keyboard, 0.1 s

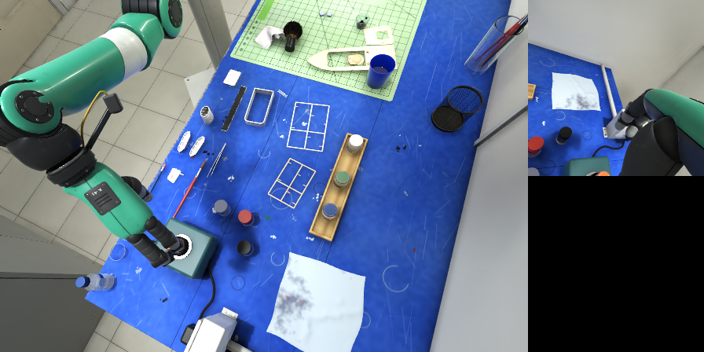R -257 516 106, 0 100 0, 56 0 -83, 102, tips 21 -3 154, 30 119 155, 5 119 155. Camera 1513, -10 93 34, 99 11 0

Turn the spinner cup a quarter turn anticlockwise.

> d4 r7 w6 e1 z9 thumb 0 -4 0 index 0 3 0 middle -1 4 0
